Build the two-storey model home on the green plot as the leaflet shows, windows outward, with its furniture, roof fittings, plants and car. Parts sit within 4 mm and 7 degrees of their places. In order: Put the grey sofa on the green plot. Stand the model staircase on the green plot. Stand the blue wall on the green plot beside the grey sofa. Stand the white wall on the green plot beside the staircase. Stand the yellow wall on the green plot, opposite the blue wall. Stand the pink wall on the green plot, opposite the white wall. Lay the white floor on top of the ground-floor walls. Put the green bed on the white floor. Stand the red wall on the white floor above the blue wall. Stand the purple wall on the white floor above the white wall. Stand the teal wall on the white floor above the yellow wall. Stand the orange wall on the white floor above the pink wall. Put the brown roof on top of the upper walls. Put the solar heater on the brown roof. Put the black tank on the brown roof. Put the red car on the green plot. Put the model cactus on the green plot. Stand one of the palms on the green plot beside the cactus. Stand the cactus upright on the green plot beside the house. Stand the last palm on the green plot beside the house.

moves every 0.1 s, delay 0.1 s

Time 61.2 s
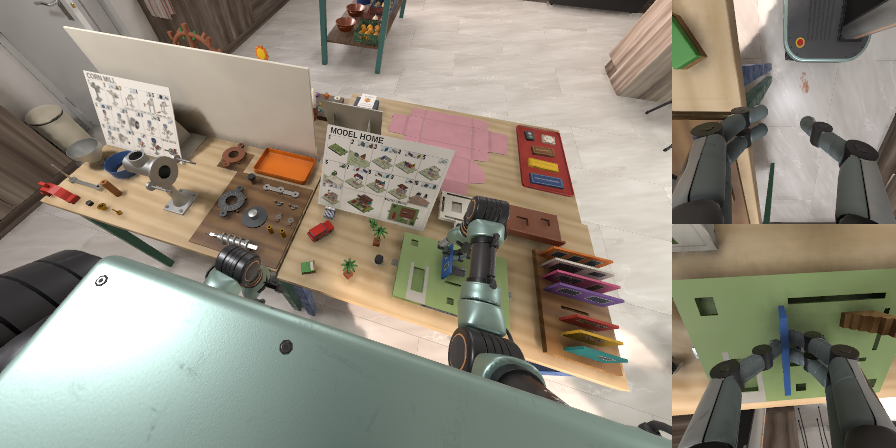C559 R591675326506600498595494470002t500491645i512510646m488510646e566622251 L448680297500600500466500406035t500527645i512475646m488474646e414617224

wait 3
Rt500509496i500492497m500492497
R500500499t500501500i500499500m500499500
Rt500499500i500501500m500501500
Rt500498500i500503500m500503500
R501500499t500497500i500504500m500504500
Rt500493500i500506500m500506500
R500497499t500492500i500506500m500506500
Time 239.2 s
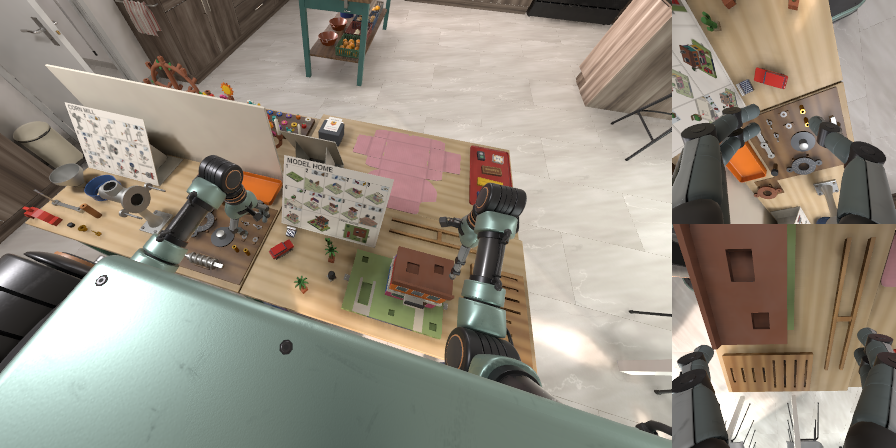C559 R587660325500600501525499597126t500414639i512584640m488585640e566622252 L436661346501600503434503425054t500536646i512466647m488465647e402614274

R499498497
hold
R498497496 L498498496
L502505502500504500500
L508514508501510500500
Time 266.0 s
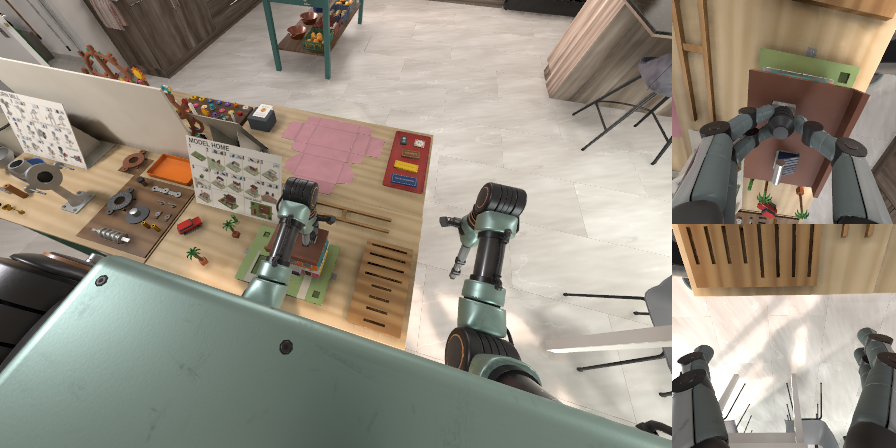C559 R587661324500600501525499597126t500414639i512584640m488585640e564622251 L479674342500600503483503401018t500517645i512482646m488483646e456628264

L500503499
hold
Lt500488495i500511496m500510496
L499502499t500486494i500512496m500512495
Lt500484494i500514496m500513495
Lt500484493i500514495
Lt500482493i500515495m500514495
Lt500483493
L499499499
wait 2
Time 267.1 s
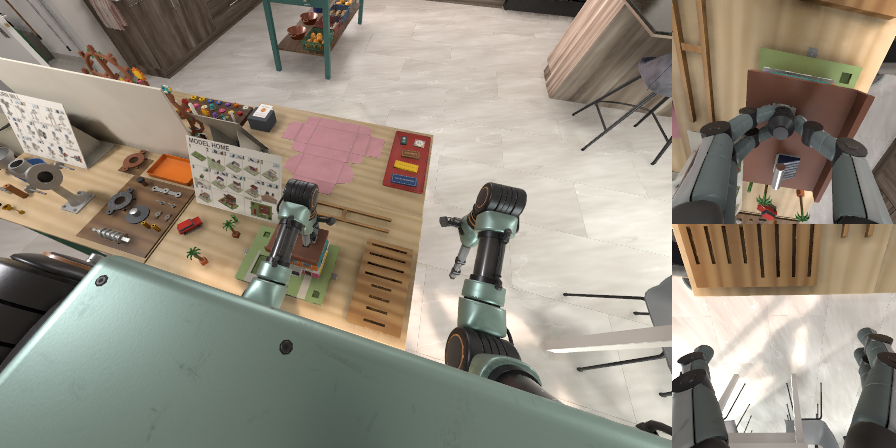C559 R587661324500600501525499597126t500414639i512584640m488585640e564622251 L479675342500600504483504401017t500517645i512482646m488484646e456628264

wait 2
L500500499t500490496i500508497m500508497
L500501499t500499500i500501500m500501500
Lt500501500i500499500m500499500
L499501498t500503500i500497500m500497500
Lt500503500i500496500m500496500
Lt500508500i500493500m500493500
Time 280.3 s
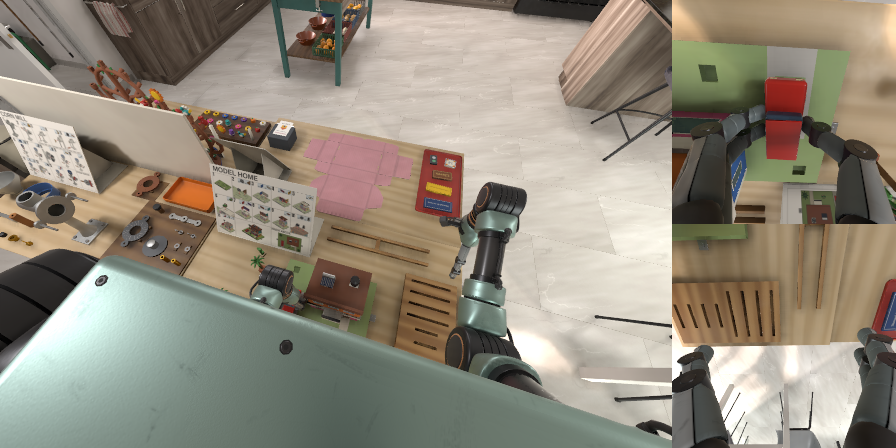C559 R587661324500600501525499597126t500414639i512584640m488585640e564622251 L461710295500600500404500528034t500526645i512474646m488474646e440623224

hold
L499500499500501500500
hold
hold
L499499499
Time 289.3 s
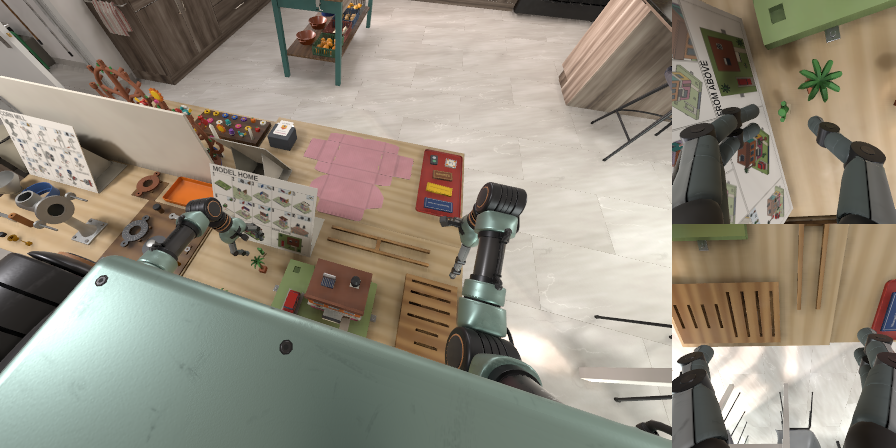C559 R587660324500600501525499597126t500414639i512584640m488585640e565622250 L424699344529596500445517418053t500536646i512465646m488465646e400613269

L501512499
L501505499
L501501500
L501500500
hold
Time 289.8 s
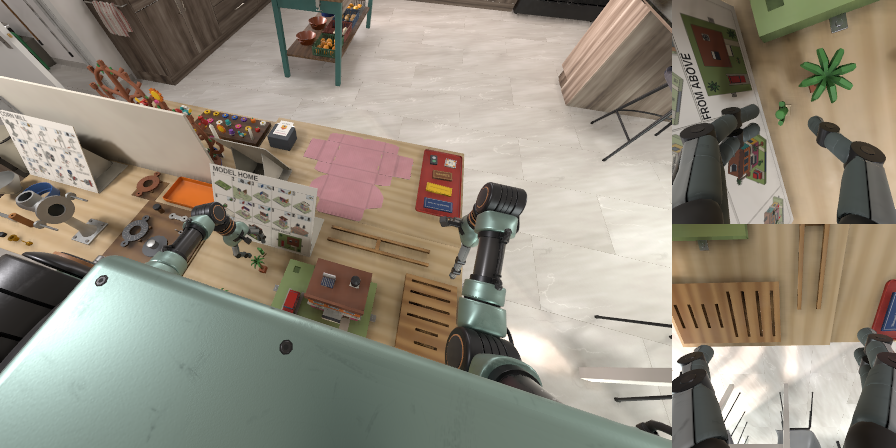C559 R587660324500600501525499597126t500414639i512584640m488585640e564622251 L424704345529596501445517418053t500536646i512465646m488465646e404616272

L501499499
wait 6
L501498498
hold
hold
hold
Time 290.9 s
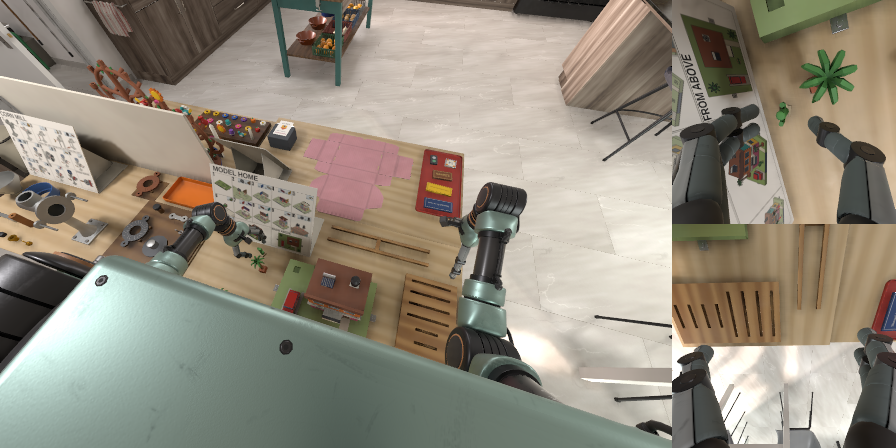C559 R587660324500600501525499597126t500414639i512584640m488585640e564622251 L424704345529596501445517418053t500536646i512465646m488465646e404616271

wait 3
L501507500500500499500t500495500i500504501m500504501
L501514500
L501517500i500505500m500505500
L500517500501501500500i500502500m500502500
L500514499t500492498i500505499m500505499
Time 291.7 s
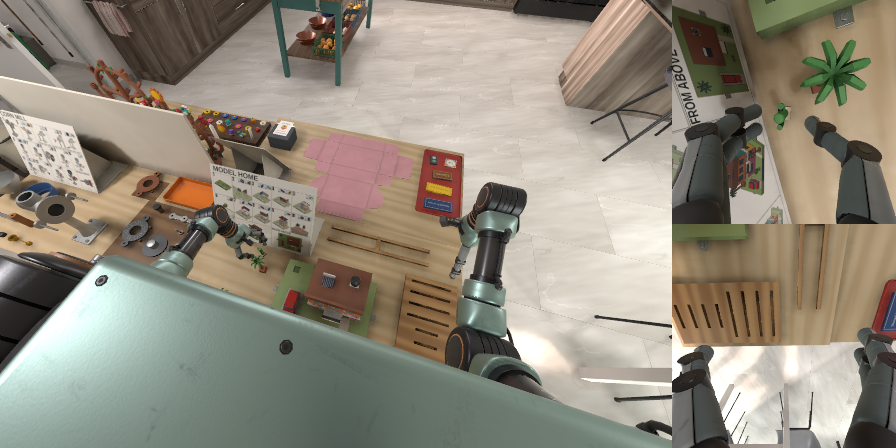C559 R587660324500600501525499597126t500414639i512584640m488585640e564622251 L424709346530595500445518418046t500532646i512468647m488468647e408617274

L501510498t500497499i500502500m500502500
L501507497t500501500
L501503498t500503501
L501500499
hold
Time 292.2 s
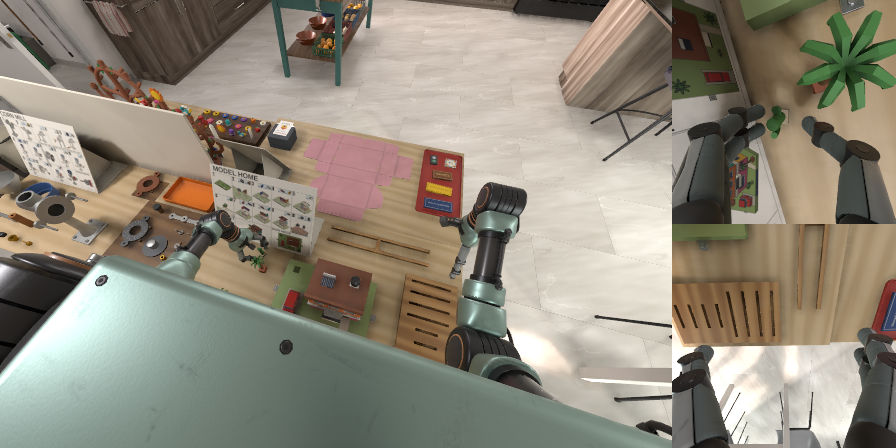C559 R587660324500600501525499597126t500414639i512584640m488585640e564622251 L424715345530595501444518419041t500529645i512471647m488471647e411618276

hold
hold
L500499498
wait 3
Lt500494502i500506501m500506501
Lt500491500
Lt500490499i500507500m500507500
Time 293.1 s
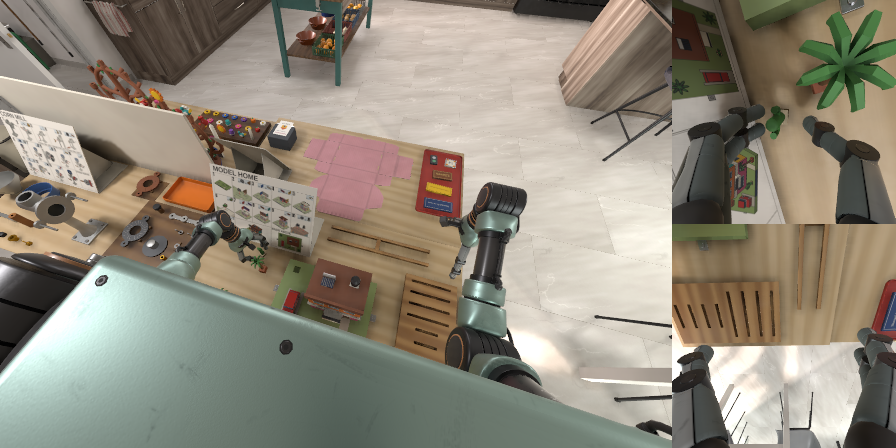C559 R587660324500600501525499597126t500414639i512584640m488585640e564622251 L424715345530595501444518419040t500529646i512472647m488472647e411618276

Lt500488498i500508499m500508499
Lt500489498i500506499
Lt500490499
Lt500490498
L501499499t500490498
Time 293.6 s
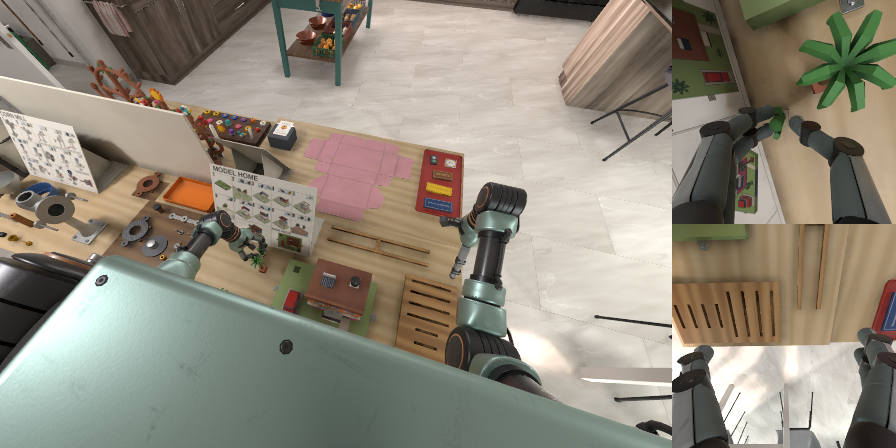C559 R587660324500600501525499597126t500414639i512584640m488585640e564622251 L424715345530595501444518419014t500513645i512481647m488482647e411618276

Lt500492497
Lt500492497
Lt500490496
Lt500490497i500503500m500503500
L501496499i500505499m500505499
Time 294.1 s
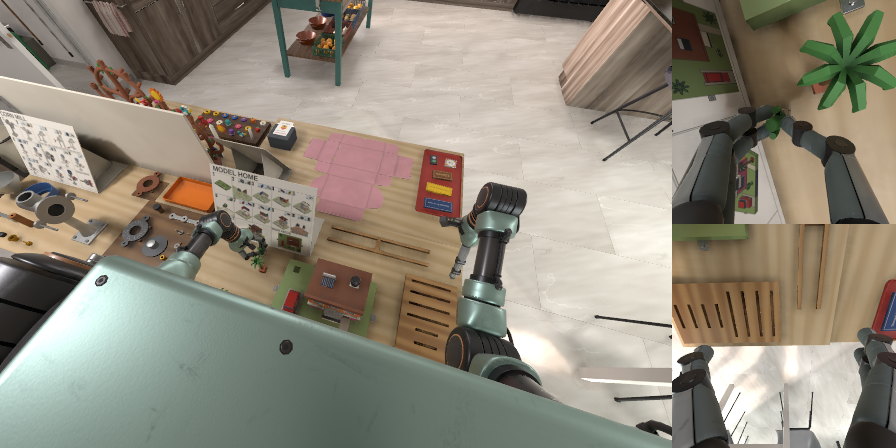C559 R587660324500600501525499597126t500414639i512584640m488585640e564622251 L424715345530595501444518419007t500504643i512480647m488480647e411618276

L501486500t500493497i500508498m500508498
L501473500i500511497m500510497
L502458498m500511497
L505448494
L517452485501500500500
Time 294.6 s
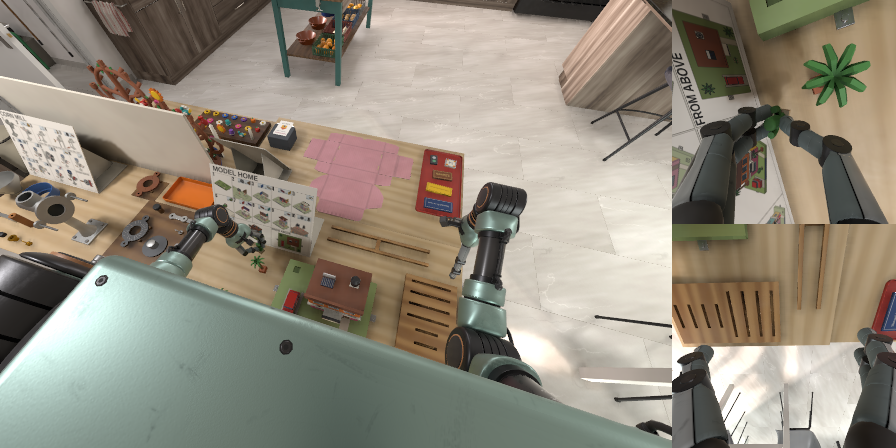C559 R587660324500600501525499597126t500414639i512584640m488585640e564622251 L425705345530596501444518419006t500503643i512480647m488480647e405616271

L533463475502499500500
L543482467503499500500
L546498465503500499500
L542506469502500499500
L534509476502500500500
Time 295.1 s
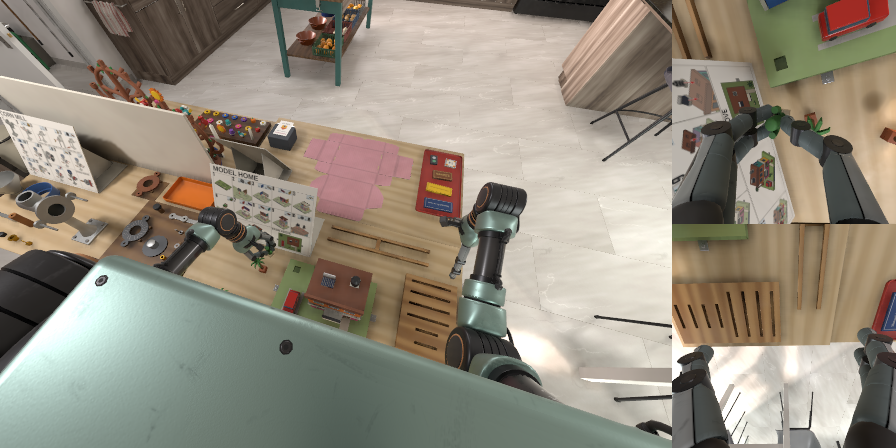C559 R587660324500600501525499597126t500414639i512584640m488585640e565622251 L442690332529596505445521419005t500504644i512481647m488481647e400615256

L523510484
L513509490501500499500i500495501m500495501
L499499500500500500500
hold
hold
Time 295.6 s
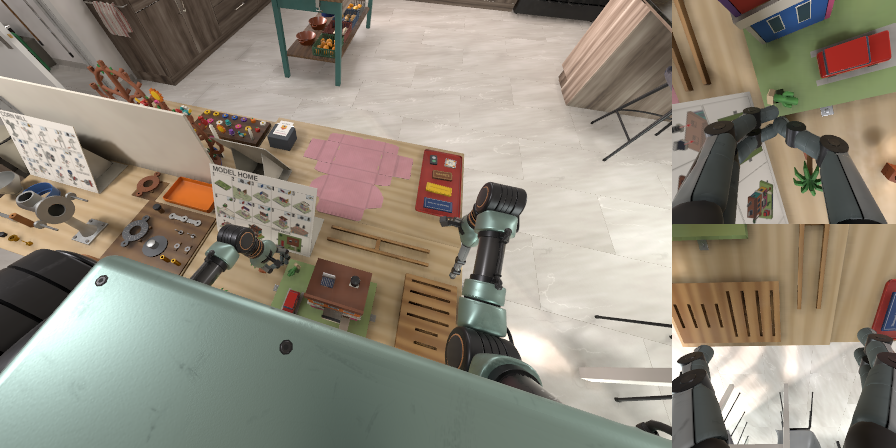C559 R587661324500600501525499597126t500414639i512584640m488585640e564622251 L452694326529595507445523420000t500497640i512485646m488485646e408620248

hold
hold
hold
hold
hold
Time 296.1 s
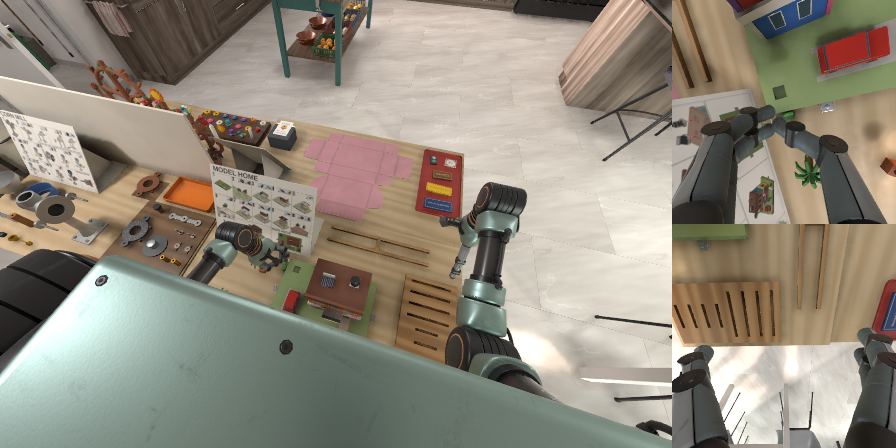C559 R587660324500600501525499597126t500414639i512584640m488585640e564622251 L451693326529595507445523420000t500496640i512482646m488483646e407620249

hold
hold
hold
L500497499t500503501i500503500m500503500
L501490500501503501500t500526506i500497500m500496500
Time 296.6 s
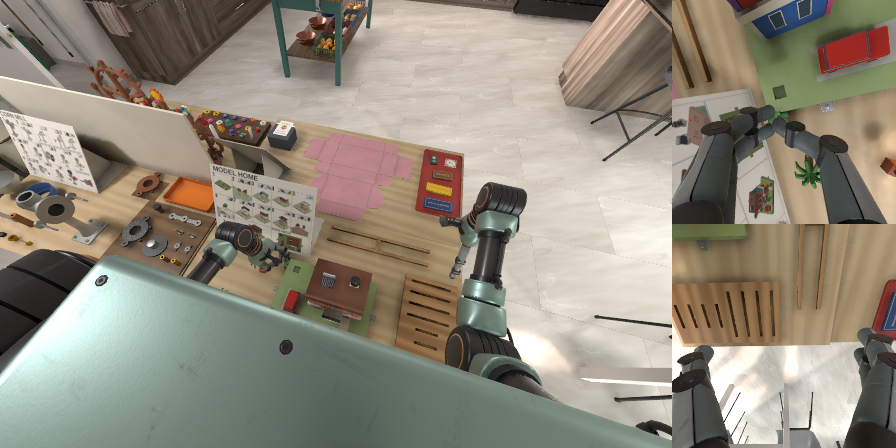C559 R587660324500600501525499597126t500414639i512584640m488585640e564622251 L452693326529595507445523420000t500496640i512482646m488483646e407620249

L501485502502508503500t500529505i500488500m500488500
L500494506504519506500t500532504i500479500m500479500
L500506510506531509500t500530501i500477500m500477500
L500516511506537511500
L500521511505540512500
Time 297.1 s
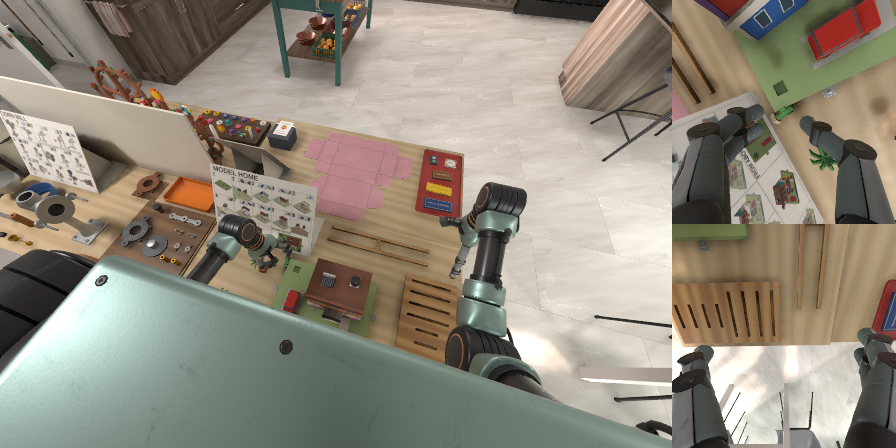C559 R587660324500600501525499597126t500414639i512584640m488585640e565622251 L451691329523597506423521439047t500530646i512466647m488467647e411622252

L500523511504540511500
L500521510503538510500t500502500
L499520509501534509500
L499518508500528507500
L500515506500520505500
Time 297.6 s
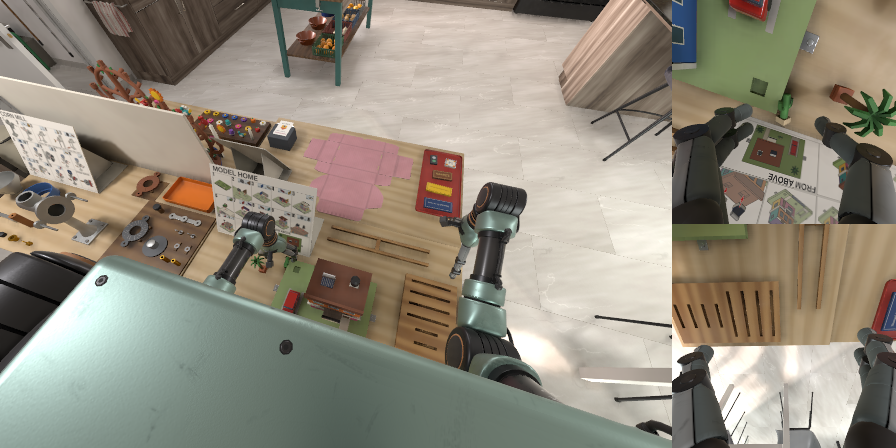C559 R587660324500600501525499597126t500414639i512584640m488585640e564622251 L450704334506600501400506506069t500544646i512458647m488457646e426627259

L500512503500513504500
L500507501501507502500
L500503500501503501500
hold
hold
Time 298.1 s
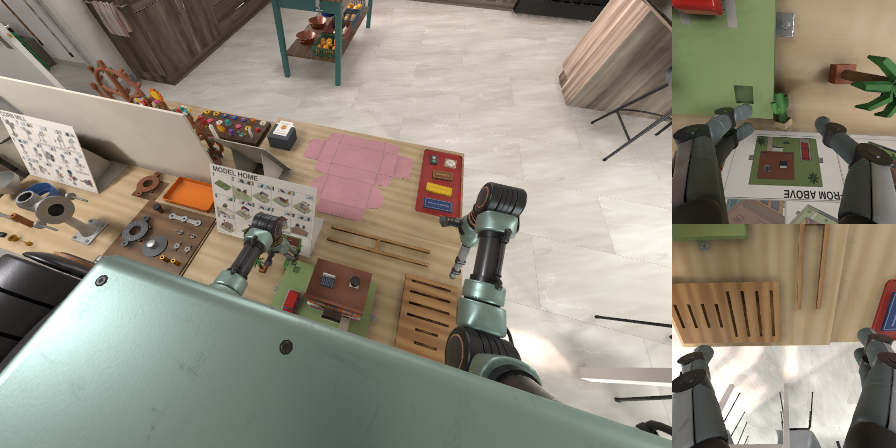C559 R587660324500600501525499597126t500414639i512584640m488585640e564622251 L450710336500600500404500529069t500544646i512458647m488457646e431627263

L500500499
hold
hold
hold
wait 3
L497487498500502500500t500499500i500501500m500501500
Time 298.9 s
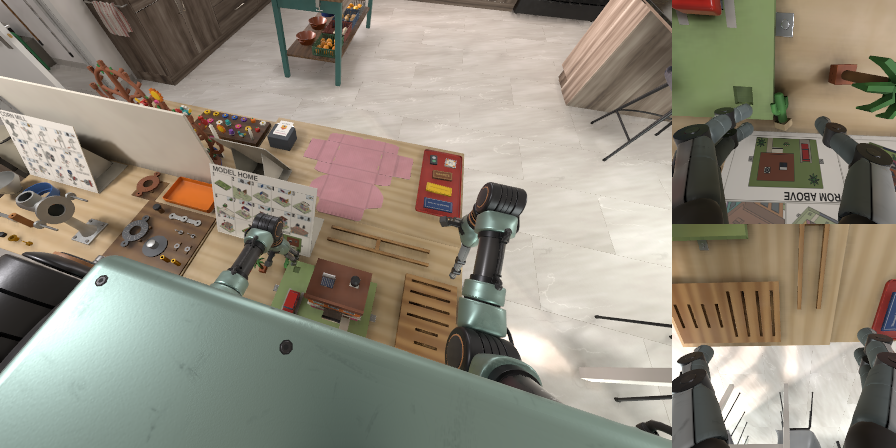C559 R587660324500600501525499597126t500414639i512584640m488585640e564622251 L450710336500600500404500529069t500544646i512458647m488457646e431628263

L492474497500506500500t500493500i500505500m500505500
L478467493500518500500t500498500i500501500m500502500
L464467487500531500500t500492499i500506500m500506500
L460477486500536500500t500501500i500501500m500501500
L463489488499535499500t500501500
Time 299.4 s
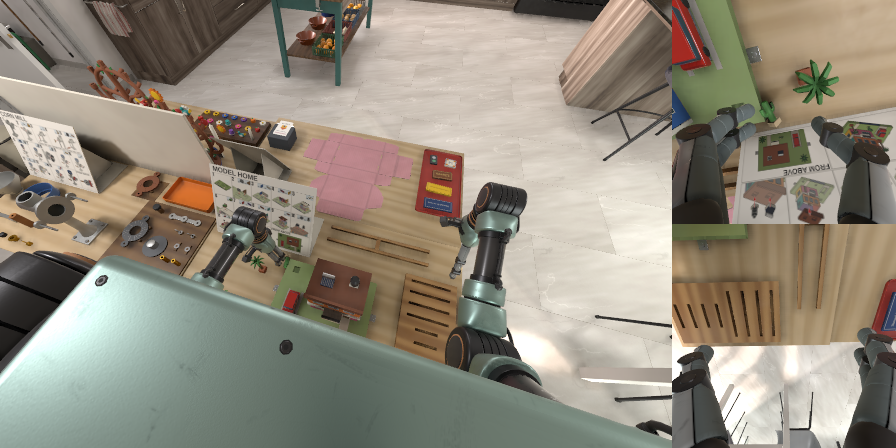C559 R587661324500600501525499597126t500414639i512584640m488585640e564622251 L438696333500600501419499558060t500538645i512461647m488461646e418625258

L473495491499527499500
L483496494500518500500t500501500
L493498497500510500500
L498498498
hold
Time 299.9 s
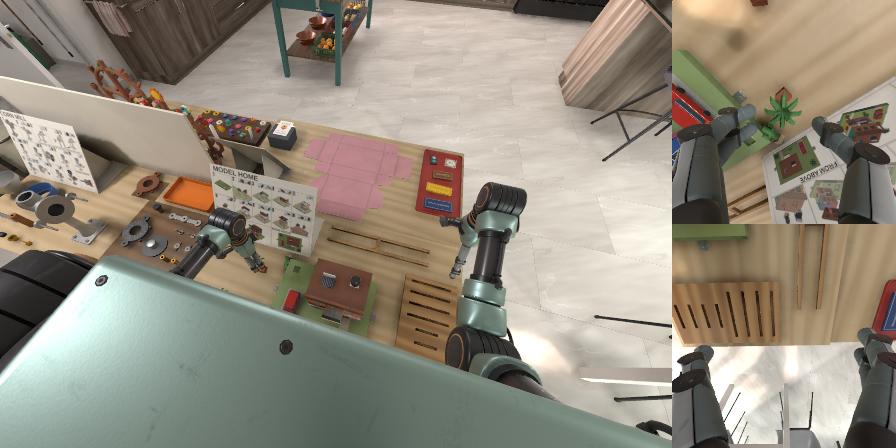C559 R587660324500600501525499597126t500414639i512584640m488585640e565622251 L428694330501600500446501584061t500540646i512461647m488461646e404618256

hold
L501499498
L501498499
hold
hold
hold
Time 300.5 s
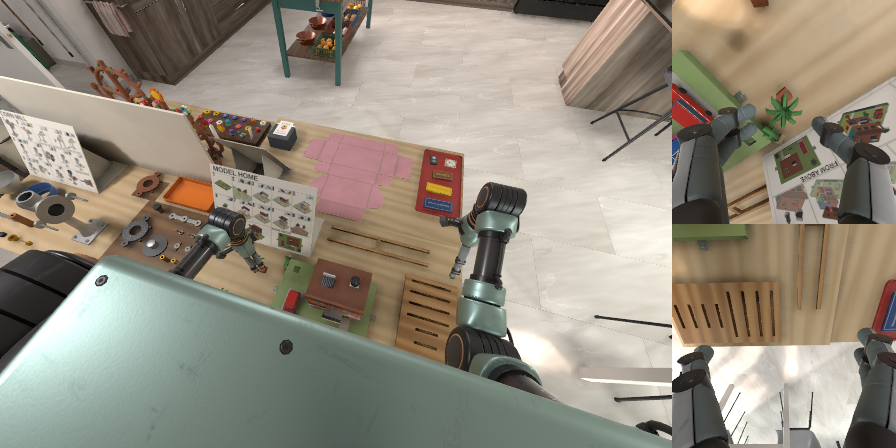C559 R587660324500600501525499597126t500414639i512584640m488585640e564622251 L428694329501600500446501584061t500540646i512461647m488461646e404618256

L500499499501493500500
L500499499501483501500
L500499500500473501500
L501498500500465500500
L501498499500465500500
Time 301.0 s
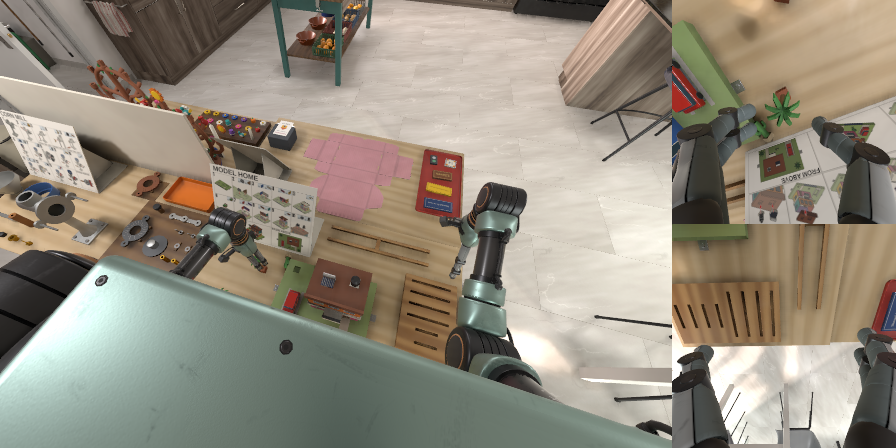C559 R587660324500600501525499597126t500414639i512584640m488585640e564622251 L428694330500600500423500564061t500540646i512461647m488461646e404618256

L501498499500470500500
L502499499500477500500
L501499499501485500500
L500499499501492500500
L500498499500496500500
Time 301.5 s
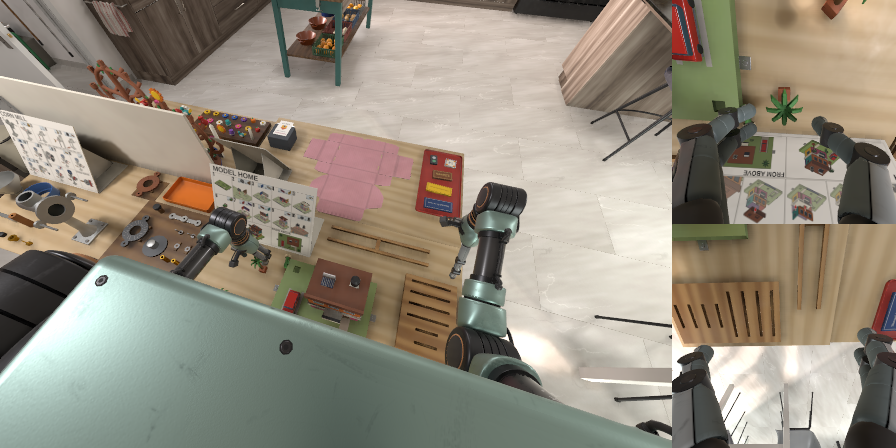C559 R587660324500600501525499597126t500414639i512584640m488585640e564622251 L429694330500600501403500525061t500540646i512461647m488461646e404618256

hold
hold
hold
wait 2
L500509498500499500500
L500519497
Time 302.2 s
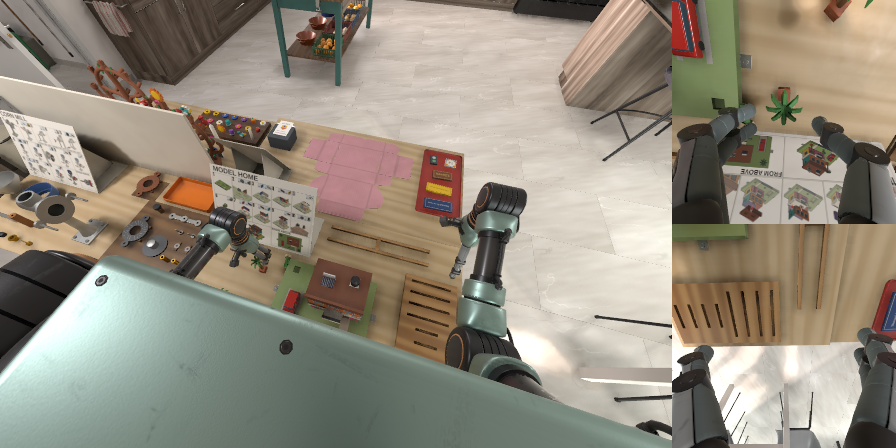C559 R587660324500600501525499597126t500414639i512584640m488585640e564622251 L429694330500600501403500523061t500540646i512461647m488461646e404618256

L500525498
L500527499
L500529499
L499529498
L499526498
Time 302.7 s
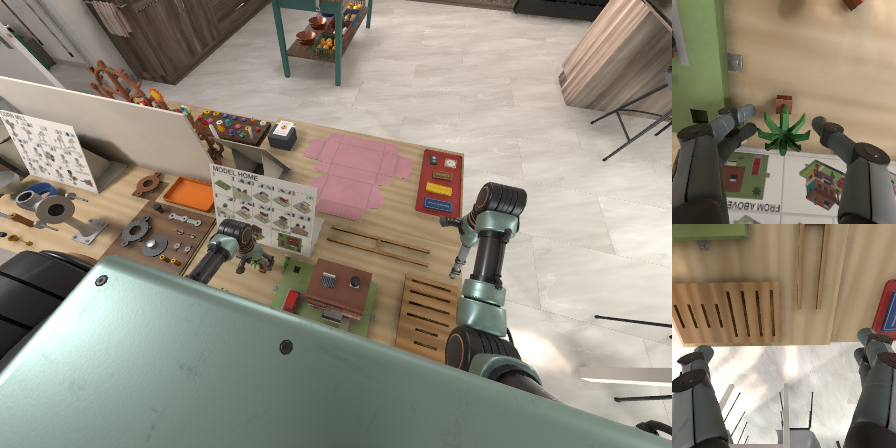C559 R587660324500600501525499597126t500414639i512584640m488585640e564622251 L429709330500600500402500522061t500540646i512461647m488461646e411622257

L500521498
L500516499
L501511499
L501507499
L500504500
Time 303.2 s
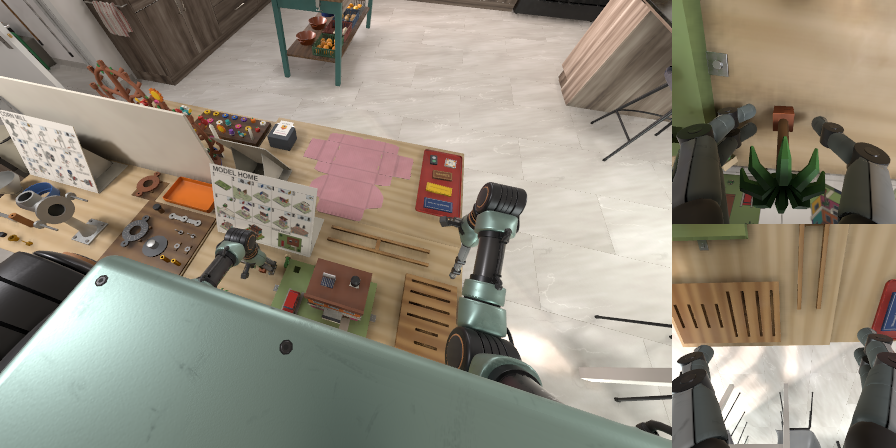C559 R587660324500600501525499597126t500414639i512584640m488585640e564622251 L429719329500600500402500522061t500540646i512461647m488461646e417624259

hold
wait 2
L500500499
hold
L501499499
hold
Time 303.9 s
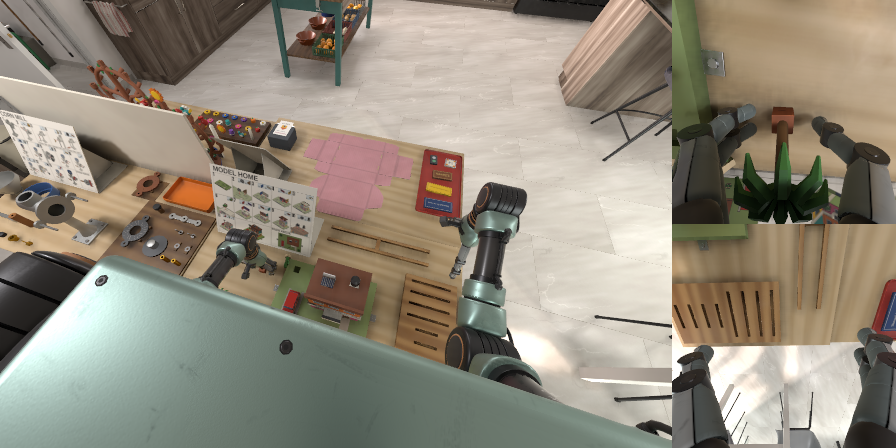C559 R587660324500600501525499597126t500414639i512584640m488585640e564622251 L428720330500600500402500522061t500540646i512461647m488461646e417624260

hold
L500499500
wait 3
Lt500492500i500508500m500508500
Lt500488500i500512500m500512500
Lt500488500i500512500m500512500
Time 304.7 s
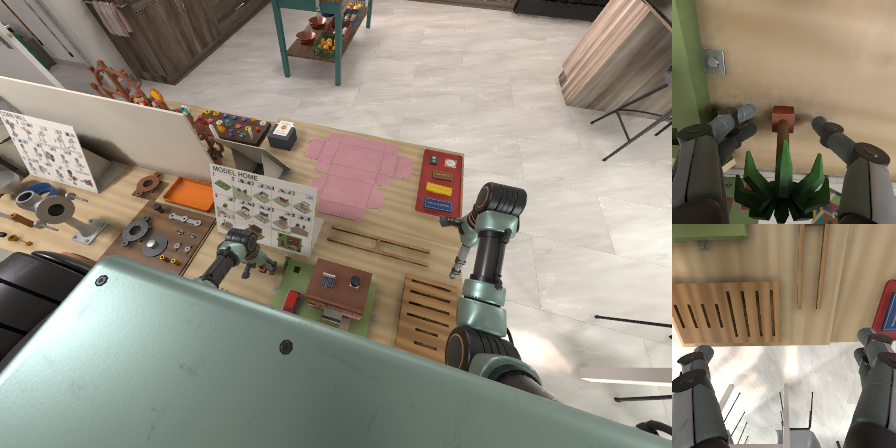C559 R587660324500600501525499597126t500414639i512584640m488585640e564622251 L429720330500600500402500522060t500539646i512462647m488462646e418624260

Lt500488500i500512500m500512500
Lt500488500i500512500m500512500
Lt500497499i500502499m500502499
Lt500490497i500508498m500507498
Lt500498500i500501500m500501500
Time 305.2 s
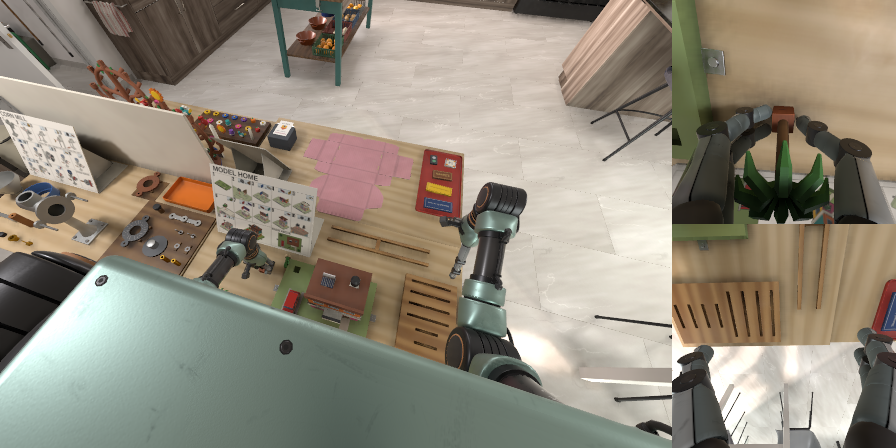C559 R587660324500600501525499597126t500414639i512584640m488585640e564622251 L428720330500600500402500522025t500522646i512479647m488479646e418624260

Lt500491498i500507499m500507499
Lt500486495i500512497m500511497
Lt500480491i500516494m500516494
Lm500515495
Lm500515495
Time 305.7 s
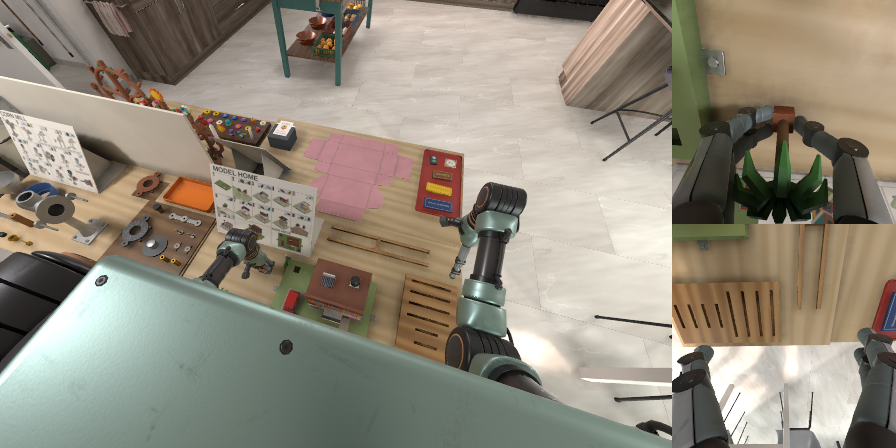C559 R587660324500600501525499597126t500414639i512584640m488585640e564622251 L428720330500600500402500522019t500517644i512482646m488481646e418624260

Lt500482492i500515495
hold
hold
L505492500500494500500
L511484500500486500500
L521481499500472500500
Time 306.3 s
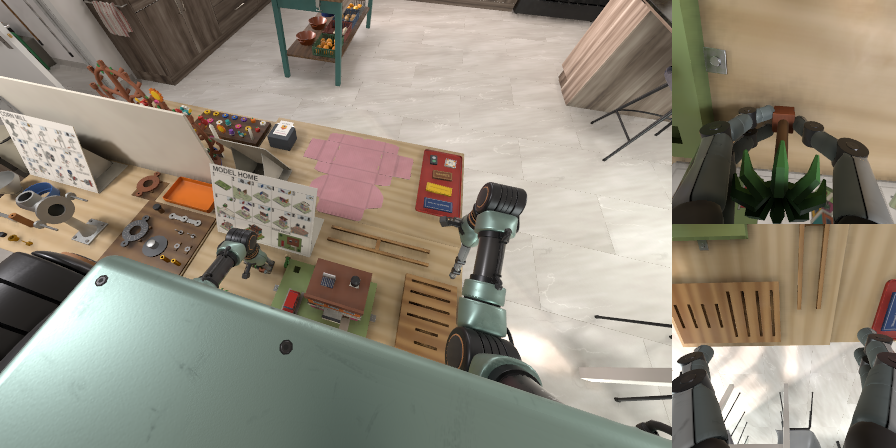C559 R587660324500600501525499597126t500414639i512584640m488585640e564622251 L429719330500600500402500518018t500517644i512482646m488482646e418624260

L531482497500460500500
L537482495500453500500
L538482495500451500500
L538483496500451500500
L537484497500452500500
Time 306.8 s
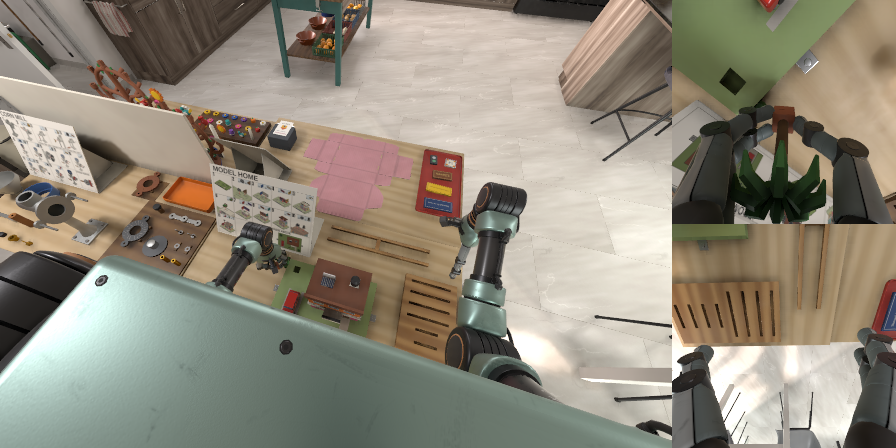C559 R587660324500600501525499597126t500414639i512584640m488585640e564622251 L445709329500600500414500449018t500517644i512482646m488482646e425627256

L532492498500457499500
L527502500500464499500t500483493
L518512500500477500500
L509516500500489500500
L502512500500496500500
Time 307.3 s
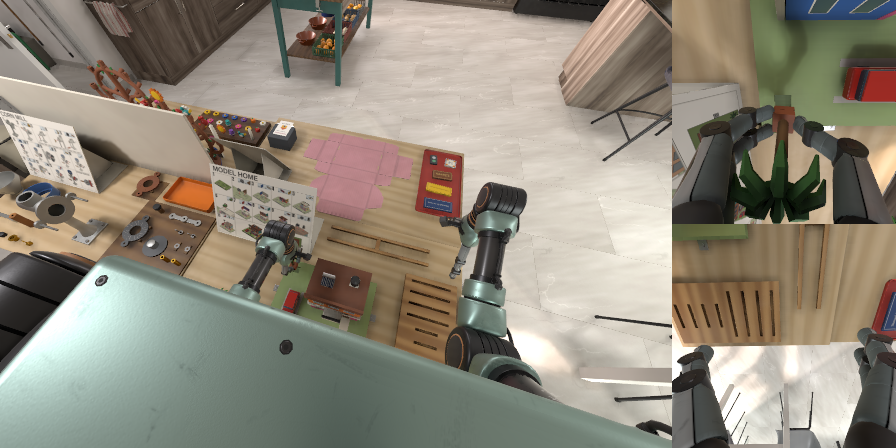C559 R587660324500600501525499597126t500414639i512584640m488585640e564622251 L461708329500600500468500405018t500517644i512482646m488482646e439629255

L500505499
hold
hold
L500499499
hold
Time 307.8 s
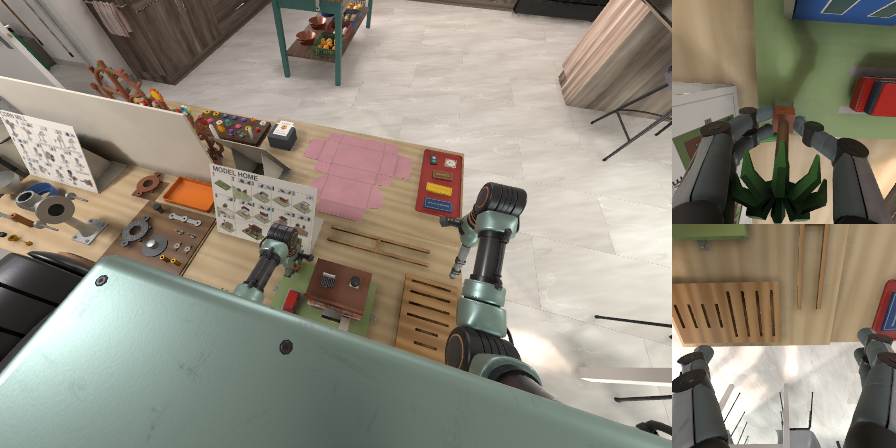C559 R587660324500600501525499597126t500414639i512584640m488585640e564622251 L462711330500600500471500404018t500517644i512482646m488482646e440629256

Lt500484493i500514495m500513495
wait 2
Lt500483493m500514495
hold
L500501499501499500500
L501502498502498500500
L501501498502499500500
L500500499
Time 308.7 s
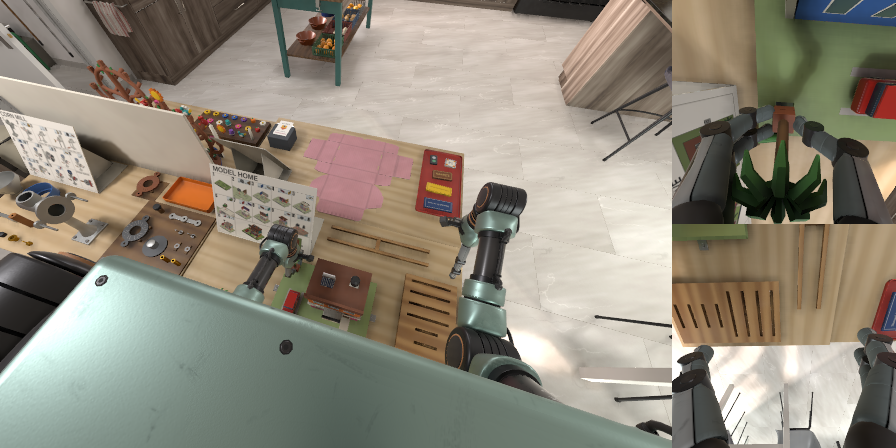C559 R587660324500600501525499597126t500414639i512584640m488585640e564622251 L462712329500600501473501404018t500517644i512482646m488482646e440629255

hold
hold
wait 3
L499499500
hold
hold
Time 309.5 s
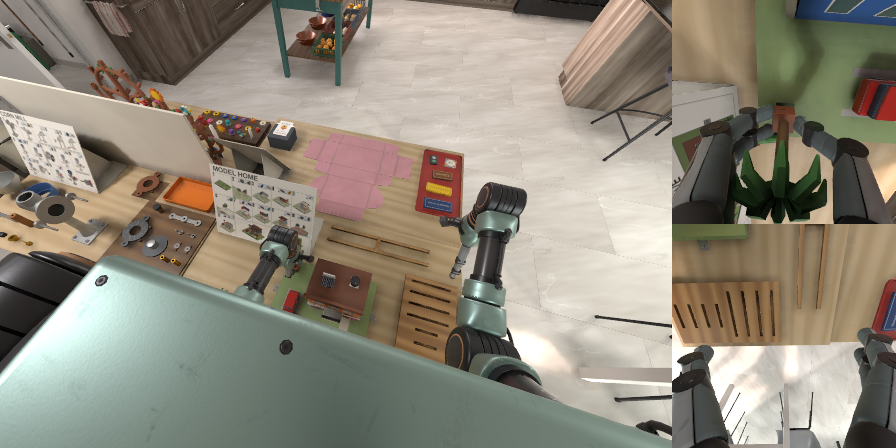C559 R587660324500600501525499597126t500414639i512584640m488585640e564622251 L462712330500600502473502404018t500517644i512482646m488482646e440629255

hold
L500500498
L499502498
L499504498
L500504499
L501504499
L501505500
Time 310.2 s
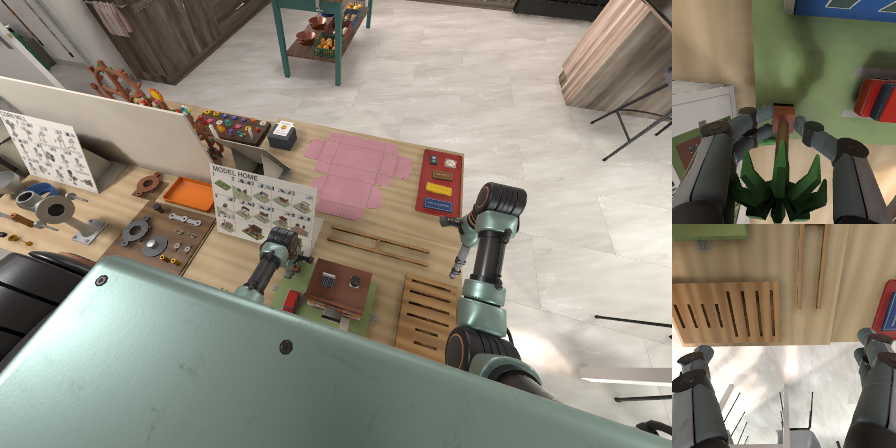C559 R587660324500600501525499597126t500414639i512584640m488585640e564622251 L462714329500600502473502404018t500517644i512482646m488482646e440629255

L500505499500500501500
L500504499
L500503499
hold
L499500499
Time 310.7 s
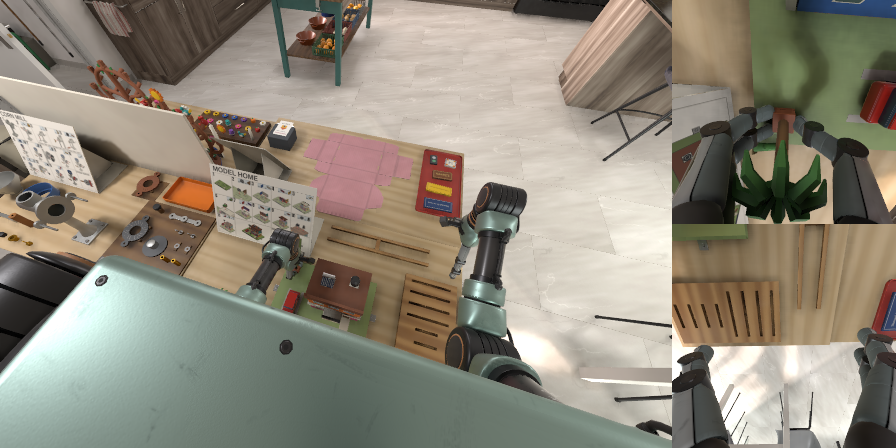C559 R587661324500600501525499597126t500414639i512584640m488585640e564622251 L462717329499600502473502404018t500517644i512482646m488482646e441629256

hold
L500500499
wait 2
Lt500491497i500508498m500508498
Lt500499500i500501500m500501500
Lt500501500i500499500m500499500
Lt500503500i500497500m500497500
Lt500504500i500496500m500496500
Lt500508500i500492500m500493500
Lt500519500i500482500m500485500
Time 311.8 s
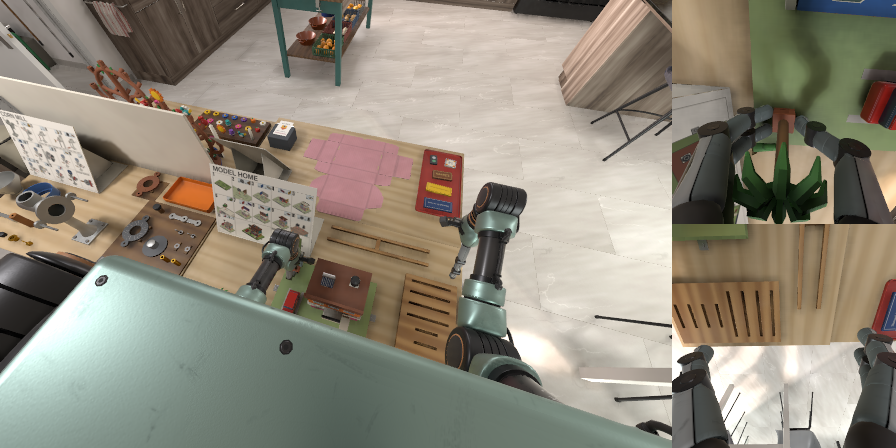C559 R587661324500600501525499597126t500414639i512584640m488585640e564622251 L462717329499600502473502404023t500520644i512480646m488479646e441629257

L499500499t500525500i500476499m500484500
L499499499t500524500i500477499
L500496499t500518499i500487499
L501488499t500505500i500500501
L501478500t500495501i500506501
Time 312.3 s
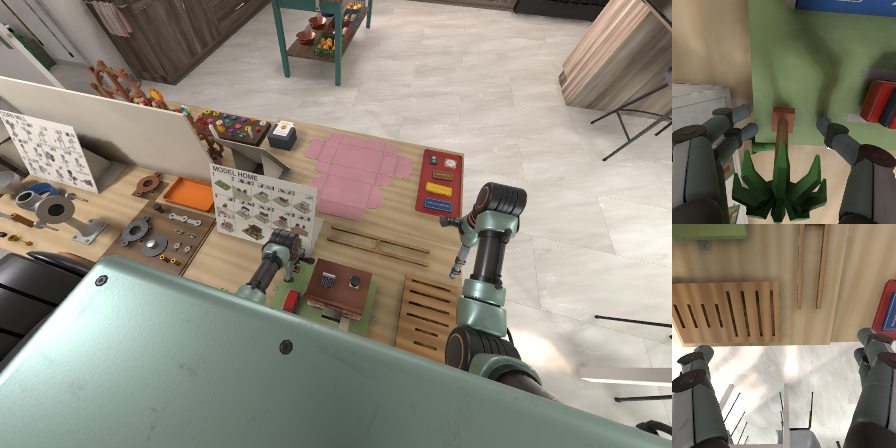C559 R587660324500600501525499597126t500414639i512584640m488585640e564622251 L462716329499600502473502404071t500547644i512455645m488462646e441629256

L501463500t500491501
L500450501500502499500t500493501
L496447504500511496500
L491447508499521492500
L485449511500531488500t500499500
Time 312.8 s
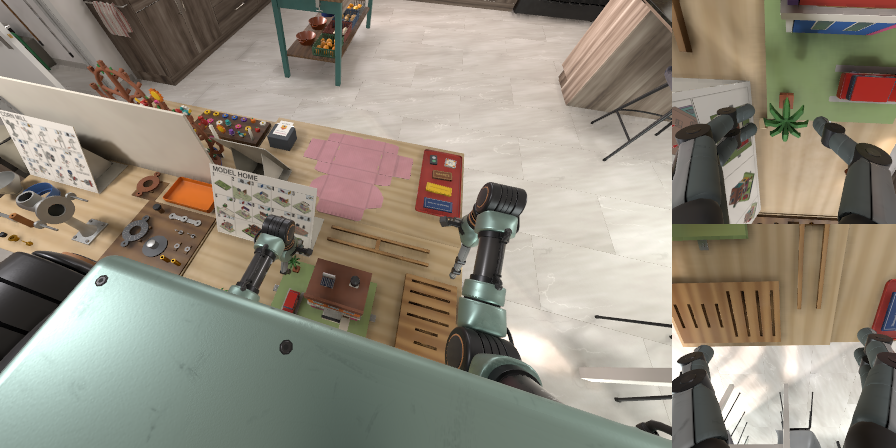C559 R587661324500600501525499597126t500414639i512584640m488585640e564622251 L461696331502600503467503406063t500541645i512460646m488462646e436629253

L481451512502538485500
L480454510504541483500
L481453510507541482500
L483455510509539482500
L484454511511538483500
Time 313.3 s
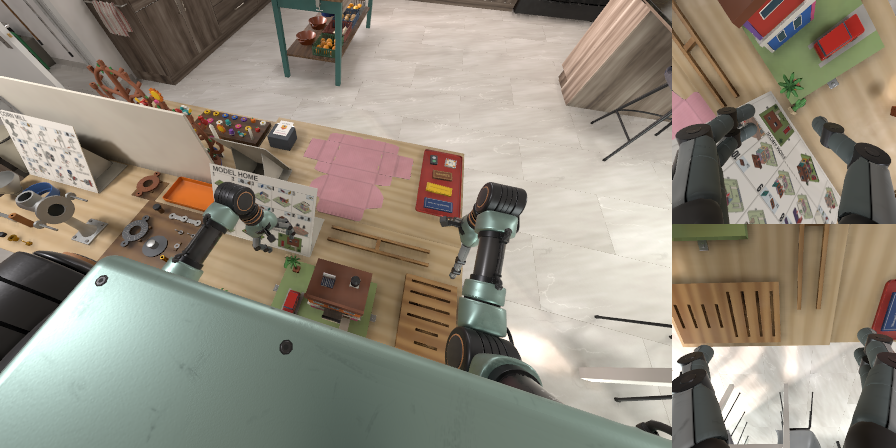C559 R587660324500600501525499597126t500414639i512584640m488585640e565622251 L454670335528596498418523448062t500540645i512461646m488462646e405618264

L486460510512532484500
L490469508510525487500
L492478505508518490500
L495486503506511493500
L498493500
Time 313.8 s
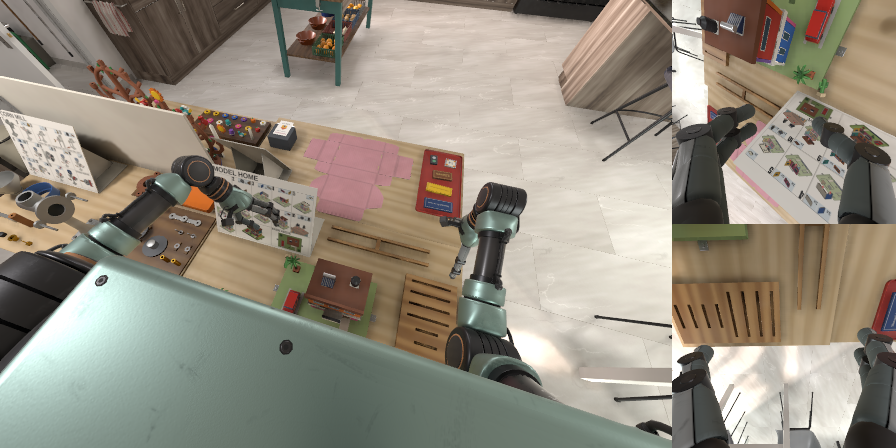C559 R587660324500600501525499597126t500414639i512584640m488585640e565622251 L447651340550586494414550503062t500540645i512461646m488462646e383596272

L500496499501501499500
hold
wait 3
L501499498
L501499497
hold
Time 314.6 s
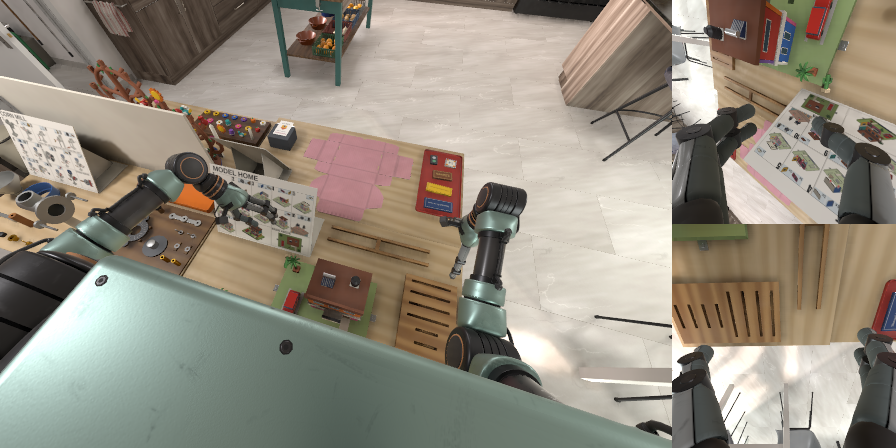C559 R587660324500600501525499597126t500414639i512584640m488585640e565622251 L447649341553585494415553508062t500540645i512461646m488462646e381594273

hold
hold
R501501499 L501501499
R501505499e500505501 L501505499e502508501
R501510498e500512501 L500510498e501513501
R501516498e500518501 L500515498e500518501
